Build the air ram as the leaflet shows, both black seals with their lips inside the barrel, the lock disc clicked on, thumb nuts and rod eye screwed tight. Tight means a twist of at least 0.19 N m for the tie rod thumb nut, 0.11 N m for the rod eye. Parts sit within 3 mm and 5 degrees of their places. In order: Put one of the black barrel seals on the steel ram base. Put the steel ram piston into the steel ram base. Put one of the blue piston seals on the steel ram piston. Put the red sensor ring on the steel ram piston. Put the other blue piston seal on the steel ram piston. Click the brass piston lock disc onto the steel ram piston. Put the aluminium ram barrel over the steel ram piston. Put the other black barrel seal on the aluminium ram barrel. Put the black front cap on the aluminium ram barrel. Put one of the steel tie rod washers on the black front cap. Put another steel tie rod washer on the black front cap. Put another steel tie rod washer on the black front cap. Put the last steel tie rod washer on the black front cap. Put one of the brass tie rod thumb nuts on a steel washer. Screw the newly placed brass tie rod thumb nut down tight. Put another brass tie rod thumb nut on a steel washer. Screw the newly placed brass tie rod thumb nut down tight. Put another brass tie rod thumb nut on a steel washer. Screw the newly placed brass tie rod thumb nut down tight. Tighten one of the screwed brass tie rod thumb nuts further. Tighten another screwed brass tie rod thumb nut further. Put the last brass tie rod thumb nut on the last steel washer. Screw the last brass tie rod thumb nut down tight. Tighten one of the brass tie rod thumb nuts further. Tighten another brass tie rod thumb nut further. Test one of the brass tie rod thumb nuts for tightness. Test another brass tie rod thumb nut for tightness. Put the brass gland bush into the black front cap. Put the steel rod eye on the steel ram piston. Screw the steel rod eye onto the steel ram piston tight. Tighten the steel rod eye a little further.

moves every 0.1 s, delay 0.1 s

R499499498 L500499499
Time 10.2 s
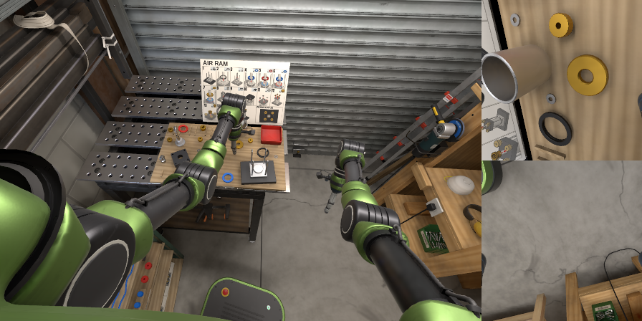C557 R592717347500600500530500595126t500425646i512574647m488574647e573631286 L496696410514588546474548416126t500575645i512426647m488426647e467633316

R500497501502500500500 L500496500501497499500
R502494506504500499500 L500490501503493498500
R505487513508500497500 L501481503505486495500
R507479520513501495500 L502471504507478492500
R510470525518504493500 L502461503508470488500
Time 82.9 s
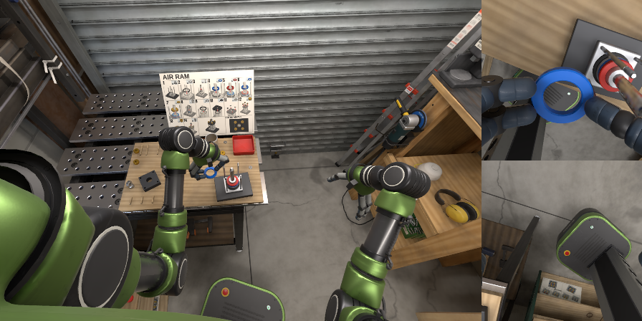C557 R586670324500600500546500411126t500425646i512574647m488574647e561656240 L473673350499600501594501535035t500526629i512473631m488474631e449657268

L541493508500512499500
L527499505500507499500
L514502502
hold
L501500499
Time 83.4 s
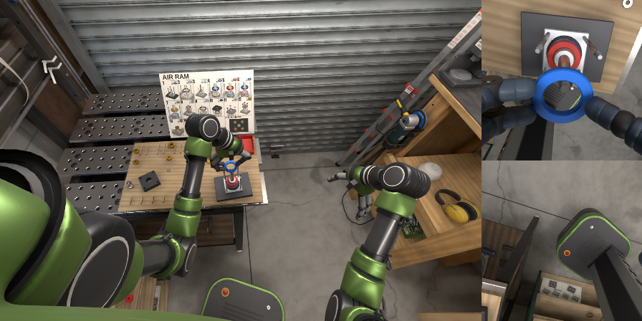C557 R586670324500600500546500411126t500425646i512574647m488574647e561656239 L489670354499600500598501518035t500526629i512473631m488474631e453655277

hold
hold
L499508499501501498500
L498517498502501498500
L498527498502501498500
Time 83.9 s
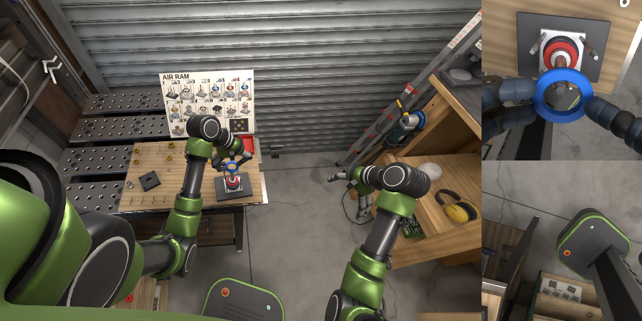C557 R586670324500600500546500411126t500425646i512574647m488574647e561656239 L490672354501600501599499517035t500526629i512473631m488474631e453656275

L499532498502500499500
L499536499
L499537499
L499535499
L500531499
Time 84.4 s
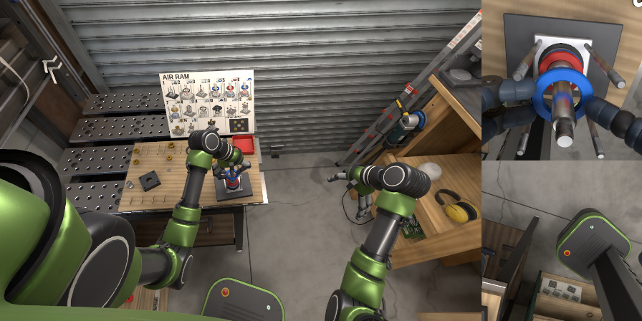C557 R586670324500600500546500411126t500425646i512574647m488574647e561656240 L490686354502600502598498517035t500526629i512473631m488474631e452657270

L500523499
L500517498
hold
hold
hold
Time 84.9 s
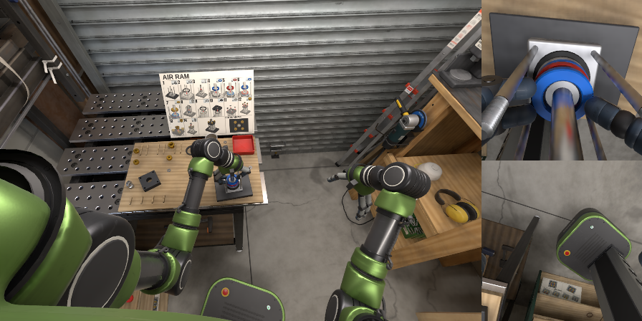C557 R586670324500600500546500411126t500425646i512574647m488574647e561656240 L490694354502600502598498517035t500526629i512473631m488474631e451657267

hold
Lt500494498i500506498m500505498
Lt500501500i500501500m500501500
L499500499t500502500i500498500m500498500
Lt500503500i500497500m500497500
Lt500505500i500495500m500495500
Li500497500
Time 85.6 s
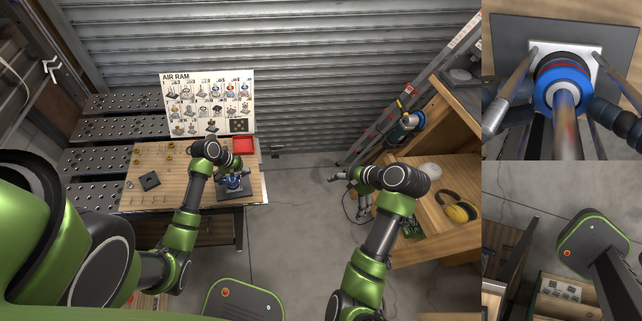C557 R586670324500600500546500411126t500425646i512574647m488574647e561656240 L490695354502600502598498517039t500528629i512471631m488472631e451657267

hold
Lt500502501
L500497499
L500493499
L500486499
L500478499
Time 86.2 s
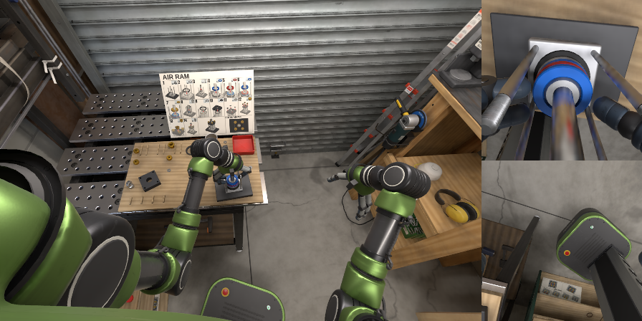C557 R586670324500600500546500411126t500425646i512574647m488574647e561656240 L490694354502600502598498517046t500532630i512469631m488469631e451657267

L500469499
L500462500
L499459499
L499460499
L499465500
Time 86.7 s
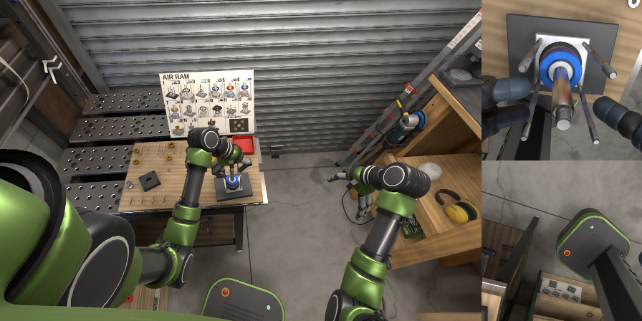C557 R586670324500600500546500411126t500425646i512574647m488574647e561656240 L490679354502600503598497517046t500532630i512469631m488469631e452657271

L498473502
L493484509
L485495518499501500500
L476506530499503500500
L467516542499504501500
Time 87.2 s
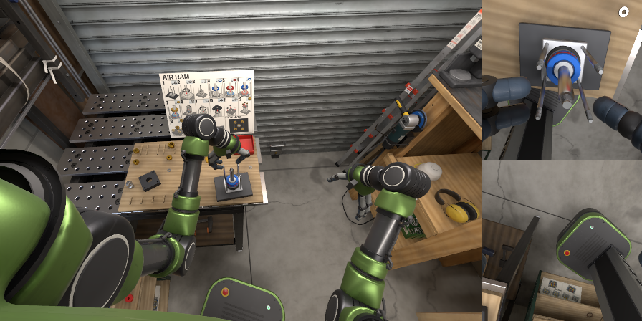C557 R586670324500600500546500411126t500425646i512574647m488574647e561656240 L487671358502600502599497517046t500532630i512469631m488469631e453655277

L461524550500505501500
L459531554500505501500
L459537552500505501500
L462542548500505501500
L469543539500505501500
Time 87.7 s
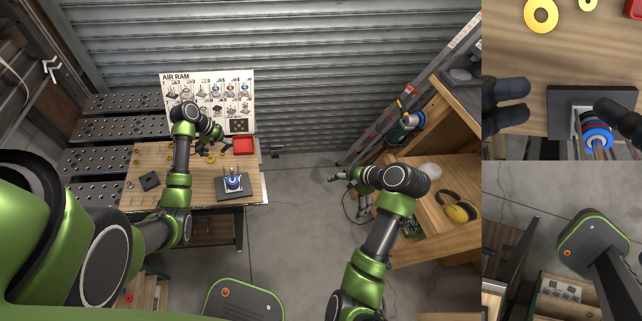C557 R586670324500600500546500411126t500425646i512574647m488574647e561656239 L471684380501600500600499509046t500532630i512469631m488469631e450650292

L477542529
L485536518501502501500
L492529509
L497518503501501501500
L499509500
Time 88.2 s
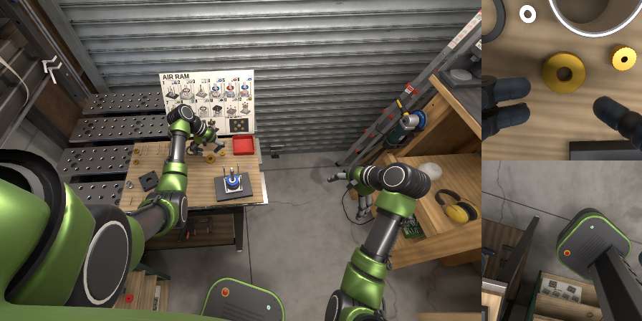C557 R586670323500600500546500411126t500425646i512574647m488574647e561656239 L463700390500600500600500505046t500532630i512469631m488469631e447645302

hold
hold
hold
L502505498
L504511498
L504517498
